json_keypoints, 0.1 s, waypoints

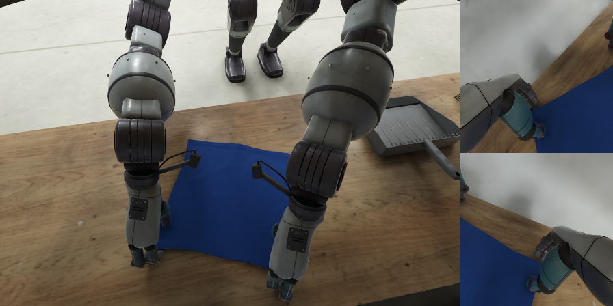R 919 -450 21, 0 0 -100, 93 -36 0, 51, tips 21 22 153, 30 93 154, 6 93 155. L 1017 -196 21, -1 0 -100, -93 36 1, 50, tips 22 -23 153, 30 -93 154, 6 -93 154. Camera 1098 -311 607, -55 9 -83, 18 98 -1
{"right": {"points": [918.8, -450.2, 141.4, 885.7, -437.5, 21.4, 952.1, -462.8, 21.5], "thumb": [21.4, 21.9, 153.1], "index": [29.7, 93.5, 154.3], "middle": [5.9, 93.3, 155.0]}, "left": {"points": [1018.0, -195.5, 141.1, 984.5, -183.5, 21.3, 1049.5, -208.4, 20.8], "thumb": [21.6, -22.7, 153.2], "index": [29.7, -92.7, 154.5], "middle": [5.9, -92.9, 154.4]}}

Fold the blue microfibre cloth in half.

{"right": {"points": [921.2, -451.1, 131.4, 888.0, -438.2, 11.6, 953.5, -463.3, 11.3], "thumb": [21.6, 22.8, 152.9], "middle": [5.9, 93.2, 155.0]}, "left": {"points": [1019.0, -197.1, 133.1, 986.5, -184.3, 13.2, 1051.3, -208.9, 13.0], "thumb": [21.6, -23.0, 153.3], "index": [29.7, -93.0, 154.0], "middle": [5.9, -93.1, 154.5]}}
